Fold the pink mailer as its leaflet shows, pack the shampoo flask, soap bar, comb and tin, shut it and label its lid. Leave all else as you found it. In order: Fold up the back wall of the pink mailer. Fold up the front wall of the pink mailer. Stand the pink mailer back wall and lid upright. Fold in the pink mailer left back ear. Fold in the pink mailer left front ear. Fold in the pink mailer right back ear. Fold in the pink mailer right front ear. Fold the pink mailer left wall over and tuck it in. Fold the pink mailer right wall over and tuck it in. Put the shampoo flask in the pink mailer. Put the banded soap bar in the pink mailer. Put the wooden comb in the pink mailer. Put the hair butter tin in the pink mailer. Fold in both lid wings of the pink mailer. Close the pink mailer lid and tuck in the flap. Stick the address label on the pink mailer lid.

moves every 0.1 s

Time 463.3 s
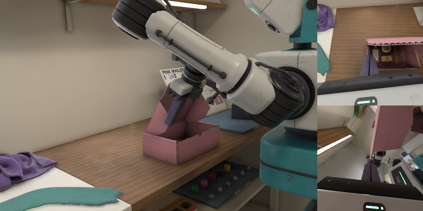C511 R537531512445474421560554441002e639573539 L503562477462585537563494577002e487483392

hold
hold
hold
hold
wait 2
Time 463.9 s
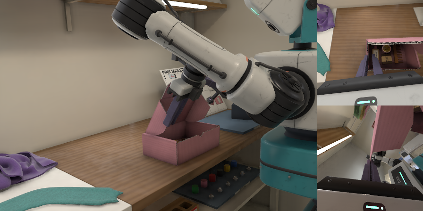C511 R536531512445474421560554441002e639572539 L502562477462585538563494578016e487483392

R501500499
hold
L499499499499503500500
L496497496496506502500
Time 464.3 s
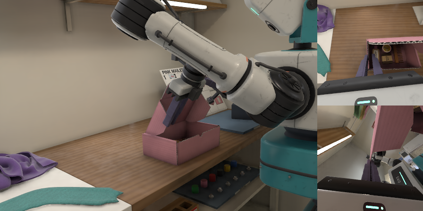C511 R537531512445474421560554441002e640572539 L502562477463585537565495576016e487483391

L496497496496506502500
L498498498498503501500
L500498499
L502495497
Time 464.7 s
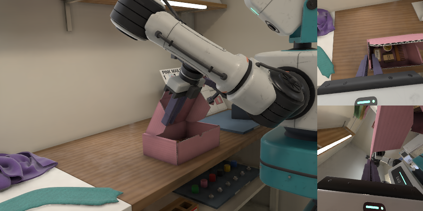C511 R537531512445474421560554441002e640572539 L501560476463585537568498573016e487483390

L504491495
L505486493
L502485490499501500503
L498486486497501498500
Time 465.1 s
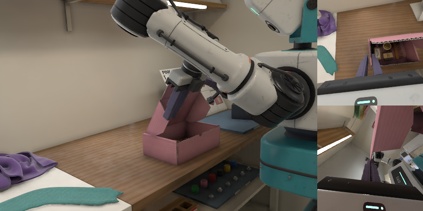C511 R537531512445474421560554441002e640572539 L503554472464586536569499572016e488482385

L492487482495501496496
L487487479494501495500
L487489481494501495491
L490492485495500496500e500503485
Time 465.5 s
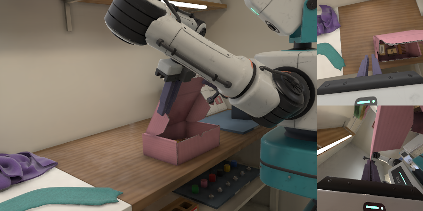C511 R537531512445474421560554441002e640573539 L498549463471591529570499571010e487486375

L494496490
L497498496499500499500
hold
hold
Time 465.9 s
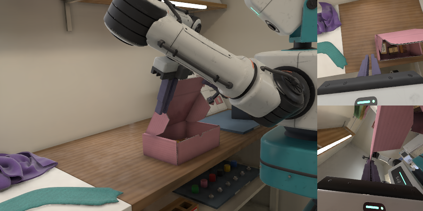C511 R537531512445474421560554441002e640572539 L496548462472592528570499571010e487486373

R500500500
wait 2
R502501498502500502500 L500499500499500500500
R503503497505500505500e495507495 L499498500499500499497
R505505495508499508500e491512491 L499496500499500499500
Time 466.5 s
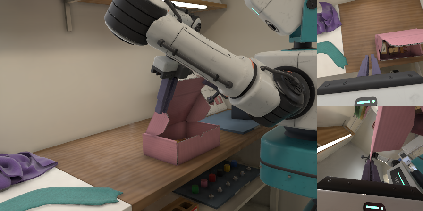C511 R537531511445475420558558442002e639574538 L496548462473592527570500571010e487486373

R507507494510499510500e491512491 L498496500498500498491
R507508493511499511500 L498495501498500498500
R506508494511499512500 L498495501498500498500
R506508494511499512500 L498495502498500498500
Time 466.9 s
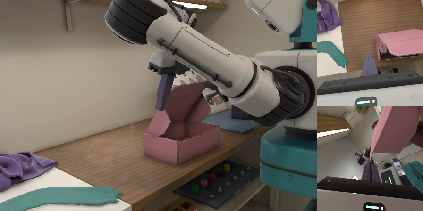C511 R540534508449480416547575453002e637577535 L495546462475594524570500571000e487485374

R506509494511500512500 L498495502497500498500
R505509495511500512500 L499495502497500498500
R505509495512500512500 L499495502498500498500
R505509495512500512500 L500496503498500497500
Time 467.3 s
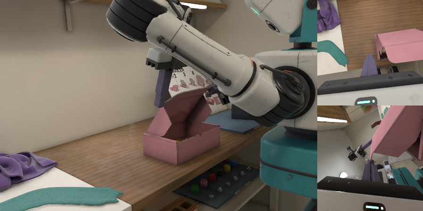C511 R542538506452485414535587465002e636579534 L495543463478595521570500571000e487484377

R504510496512500511500 L501496504498500497500
R504510496512500511500 L501496504497500497500
R504510496512500512500 L500496503497500498500
R503510497511500512500 L501497504497500498500
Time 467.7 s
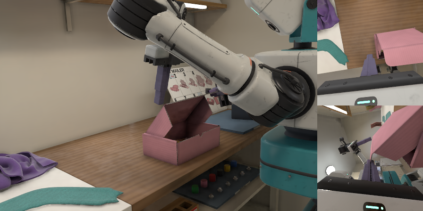C511 R544543504454492411517597483002e636580533 L495541464483597516570500571000e487483380

R503510497511500511500 L502498505498500497500
R503511497512500511500 L503498506497500497500
R502511498512500512500 L503499506497500497500
R502511498512500511500 L503499507498500497500
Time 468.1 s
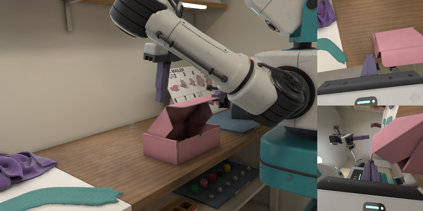C511 R546547503455499411502600498002e636581532 L496541466487598513570500571000e488482385

R501511499511500511500 L503499507498500498500
R501511499511500511500 L505500508498500498500
R501510499512500511500 L507502509498500498500
R501511499512500511500 L507502509498500498500
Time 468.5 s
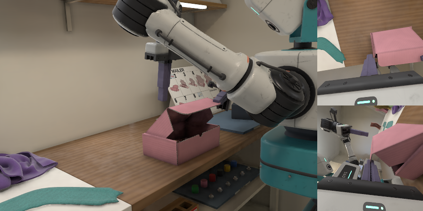C511 R546551502455506411485598514002e636582531 L498540470490599509570500571000e488482391

R501511499512500512500 L507501509498500498500e504496513
R500510500512500512500 L508502510498500498500
R499510501511500511500 L509503511498500498500
R499510501511500511500 L509503511498500498500
